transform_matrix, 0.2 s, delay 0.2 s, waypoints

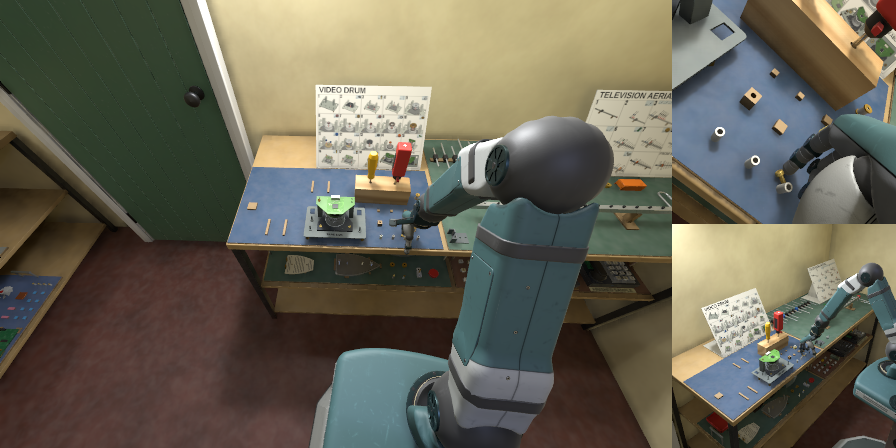R 513 53 26, -25 -2 -97, 96 8 -25, 50, tips 15 2 124, 15 91 125, 7 43 74. Base. Head 10 53. Camera 13 186 729, 59 11 -80, 18 -98 0
matrix: -0.084 0.964 -0.254 0.513 0.996 0.082 -0.022 0.053 0.000 -0.254 -0.967 0.026; gripper: 0.050; thumb: 0.015 0.002 0.124; index: 0.015 0.091 0.125; middle: 0.007 0.043 0.074
base: 0.000 0.000 0.000
head: 0.177 0.923

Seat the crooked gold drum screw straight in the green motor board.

matrix: -0.102 0.962 -0.253 0.514 0.995 0.098 -0.026 0.061 0.000 -0.255 -0.967 0.026; thumb: 0.016 0.003 0.124; index: 0.014 0.091 0.125; middle: 0.007 0.044 0.074
head: 0.174 0.923
